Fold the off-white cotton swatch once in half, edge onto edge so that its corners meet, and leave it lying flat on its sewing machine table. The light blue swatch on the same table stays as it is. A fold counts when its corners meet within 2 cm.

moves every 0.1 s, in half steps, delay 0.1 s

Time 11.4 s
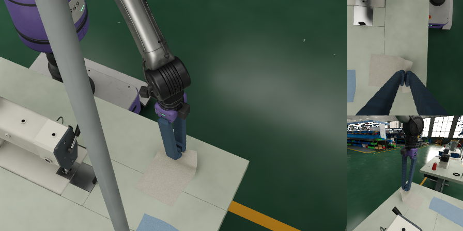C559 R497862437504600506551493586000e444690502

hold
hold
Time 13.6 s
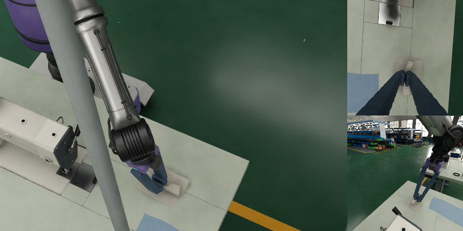C559 R482872412509598517548481586000e433713480

R496514494
R498504499
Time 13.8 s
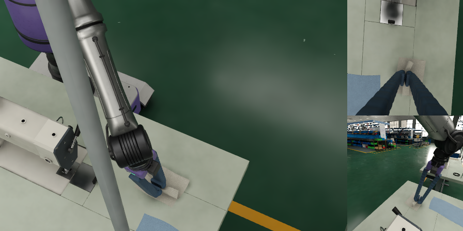C559 R481875411509598518548480585000e432717478

hold
hold
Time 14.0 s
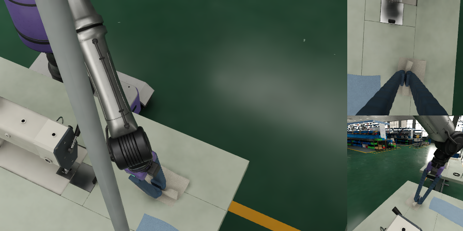C559 R481875411510598518548480585000e432718478

R498498499498500499500
hold
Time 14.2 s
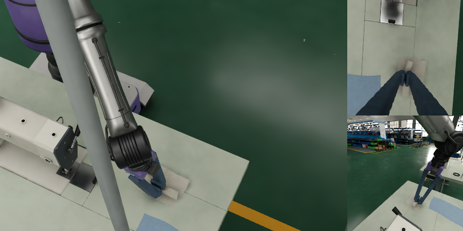C559 R481875411510598517548480586000e432717478

hold
hold
